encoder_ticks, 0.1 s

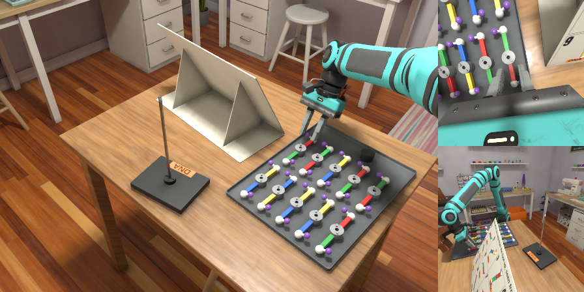R joints 24 17 98 20 82 47, 712 -205 809, -10 42 -90, 97 22 0, 30. Camera 107 462 1524, 64 -39 -66, -52 -86 0
2320,2236,3157,2277,2981,2588,30

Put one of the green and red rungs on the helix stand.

2320,2236,3161,2277,2977,2586,30
